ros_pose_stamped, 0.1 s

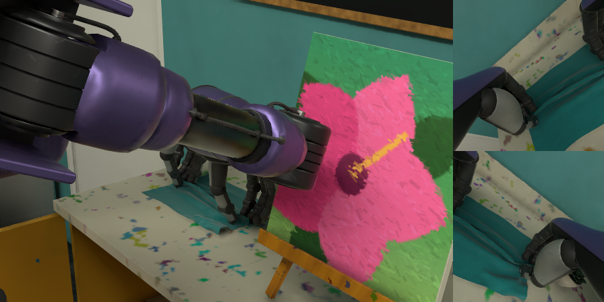R 734 176 25, 1 0 -100, 100 -8 1, 16, tips 28 66 215, 36 107 218, 7 109 218, -22 107 213, -48 110 191. L 758 449 27, 0 0 -100, -100 9 0, 6, tips 26 -62 218, 37 -96 220, 7 -93 220, -22 -97 213, -49 -96 191. Camera -277 -1143 824, 56 75 -36, 80 -60 -2
right_pose: {position: {x: 0.7341, y: 0.1762, z: 0.0251}, orientation: {x: 0.736, y: 0.677, z: 0.004, w: 0.000}}
right_gripper: {position: 0.0155}
right_thumb: {thumb_x: 0.0276, thumb_y: 0.0663, thumb_z: 0.2153}
right_index: {index_x: 0.0365, index_y: 0.1067, index_z: 0.2183}
right_middle: {middle_x: 0.0071, middle_y: 0.1094, middle_z: 0.2182}
right_ring: {ring_x: -0.0215, ring_y: 0.1069, ring_z: 0.2129}
right_little: {little_x: -0.0483, little_y: 0.1102, little_z: 0.1908}
left_pose: {position: {x: 0.7585, y: 0.4495, z: 0.0269}, orientation: {x: 0.675, y: -0.738, z: 0.000, w: 0.002}}
left_gripper: {position: 0.0063}
left_thumb: {thumb_x: 0.0259, thumb_y: -0.0618, thumb_z: 0.2183}
left_index: {index_x: 0.0367, index_y: -0.0957, index_z: 0.2198}
left_middle: {middle_x: 0.0069, middle_y: -0.0929, middle_z: 0.2197}
left_ring: {ring_x: -0.0217, ring_y: -0.0970, ring_z: 0.2127}
left_little: {little_x: -0.0487, little_y: -0.0960, little_z: 0.1915}

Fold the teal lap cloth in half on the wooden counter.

right_pose: {position: {x: 0.7336, y: 0.1762, z: 0.0229}, orientation: {x: 0.736, y: 0.677, z: 0.001, w: -0.001}}
right_gripper: {position: 0.0134}
right_thumb: {thumb_x: 0.0274, thumb_y: 0.0670, thumb_z: 0.2154}
right_index: {index_x: 0.0365, index_y: 0.1047, index_z: 0.2183}
right_middle: {middle_x: 0.0071, middle_y: 0.1074, middle_z: 0.2182}
right_ring: {ring_x: -0.0215, ring_y: 0.1049, ring_z: 0.2129}
right_little: {little_x: -0.0483, little_y: 0.1092, little_z: 0.1908}
left_pose: {position: {x: 0.7590, y: 0.4497, z: 0.0236}, orientation: {x: 0.675, y: -0.738, z: 0.002, w: 0.000}}
left_gripper: {position: 0.0000}
left_thumb: {thumb_x: 0.0259, thumb_y: -0.0686, thumb_z: 0.2177}
left_index: {index_x: 0.0367, index_y: -0.0897, index_z: 0.2198}
left_middle: {middle_x: 0.0069, middle_y: -0.0869, middle_z: 0.2197}
left_ring: {ring_x: -0.0217, ring_y: -0.0920, ring_z: 0.2127}
left_little: {little_x: -0.0476, little_y: -0.0919, little_z: 0.1914}
